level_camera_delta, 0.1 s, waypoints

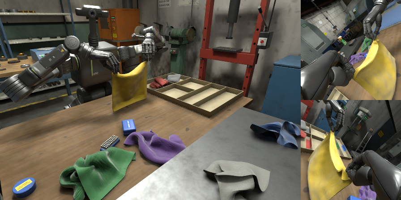R -190 240 882, 40 91 4, 91 -41 9, 0, tips 17 51 120, 23 56 126, 3 57 126, -13 50 122, -28 53 110. L -33 215 1042, -3 92 -40, 7 40 91, 0, tips 15 -51 120, 19 -57 125, 4 -55 125, -13 -51 122, -28 -53 109. Base. Camera 1272, -1 42 91, 100 2 0

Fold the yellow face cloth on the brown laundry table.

R509510491500500500500t502516491i497484493m501491495r500501500l500500500 L508510490498500500500t504483491i500515494m501507497r500500500 B500500500
